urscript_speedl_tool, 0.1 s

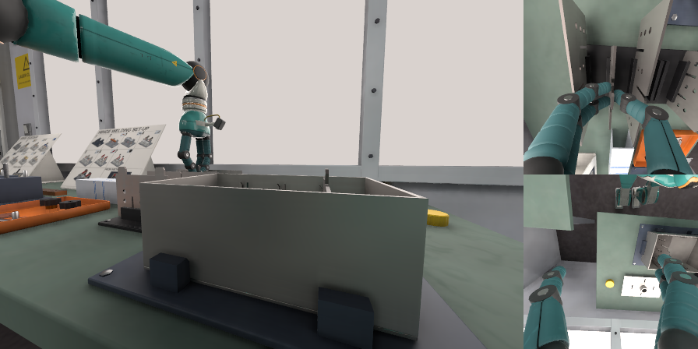R 254 -179 86, 0 100 0, -98 0 19, 126, tips 0 -75 146, 12 74 147, -12 74 147. L -173 25 458, -1 100 -1, -32 -1 -95, 0, tips 0 10 145, 12 -7 147, -12 -7 147. Base. Head 11 4. Camera 115, 0 8 100, 100 0 0

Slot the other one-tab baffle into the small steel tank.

speedl(in_tool([0.000, 0.000, 0.000, 0.00, 0.00, 0.00]), a=5) # right
rq_move(0) # right
set_thumb([0.000, 0.000, 0.000]) # right
set_index([0.000, 0.000, 0.000]) # right
set_middle([0.000, 0.000, 0.000]) # right
speedl(in_tool([-0.001, 0.000, -0.012, 0.00, 0.00, 0.00]), a=5) # left
rq_move(255) # left
set_thumb([0.000, -0.080, -0.064]) # left
set_index([0.000, 0.064, -0.044]) # left
set_middle([0.000, 0.065, -0.044]) # left
set_base([0.000, 0.000, 0.00])
set_head([0.00, 0.00])
